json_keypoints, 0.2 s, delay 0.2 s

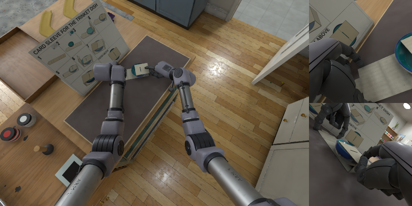R 672 -49 20, 33 35 -88, 60 64 48, 0, tips 33 78 94, 26 111 121, 5 40 64, -11 38 59, -27 36 54. L 686 156 27, 3 -17 -98, -98 -21 1, 49, tips 16 -1 124, 24 -88 125, 5 -43 74, -11 -40 66, -27 -38 59. Base. Camera 216 -5 727, 36 -3 -93, -9 -100 0
{"right": {"points": [632.5, -91.3, 125.2, 665.9, -55.4, 15.3, 677.8, -42.6, 24.9], "thumb": [32.9, 78.0, 94.4], "index": [26.5, 110.6, 121.4], "middle": [5.0, 40.2, 64.0], "ring": [-11.2, 37.8, 59.0], "little": [-26.9, 36.4, 54.2]}, "left": {"points": [683.0, 177.3, 145.1, 652.4, 149.1, 27.4, 719.9, 163.8, 26.6], "thumb": [15.6, -1.5, 124.0], "index": [24.2, -87.7, 125.2], "middle": [5.0, -43.4, 74.1], "ring": [-11.3, -40.0, 65.7], "little": [-27.1, -37.9, 59.2]}, "base": [0.0, 0.0, 0.000]}

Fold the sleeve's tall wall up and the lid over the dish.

{"right": {"points": [632.5, -90.7, 122.2, 665.0, -56.2, 11.5, 677.0, -43.3, 20.9], "thumb": [32.9, 78.4, 94.5], "index": [25.5, 102.6, 123.4], "middle": [5.0, 40.7, 63.8], "ring": [-11.5, 37.4, 59.6], "little": [-26.6, 36.5, 54.1]}, "left": {"points": [681.5, 177.1, 140.2, 655.3, 150.2, 22.5, 712.2, 162.6, 21.4], "thumb": [15.0, -12.4, 122.0], "index": [23.7, -81.3, 124.2], "middle": [5.0, -43.4, 73.0], "ring": [-11.6, -40.6, 65.3], "little": [-27.3, -37.8, 58.6]}, "base": [0.0, 0.1, 0.000]}
